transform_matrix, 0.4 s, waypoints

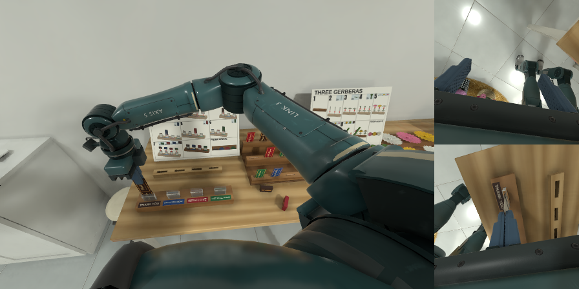R 447 51 153, -2 1 -100, 92 -39 -2, 0. L 352 378 213, 0 0 -100, 0 -100 0, 110. Base. Head -28 42. Camera 103 -39 535, 65 -35 -67, -47 -88 0
right matrix: 0.385 0.923 -0.022 0.447 0.923 -0.385 0.009 0.051 0.000 -0.024 -1.000 0.153; gripper: 0.000
left matrix: 1.000 0.000 0.002 0.352 0.000 -1.000 -0.003 0.378 0.002 0.003 -1.000 0.213; gripper: 0.110
base: 0.000 0.000 0.000
head: -0.490 0.734

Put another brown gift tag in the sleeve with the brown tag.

right matrix: 0.385 0.923 -0.022 0.446 0.923 -0.385 0.009 0.052 0.000 -0.024 -1.000 0.149
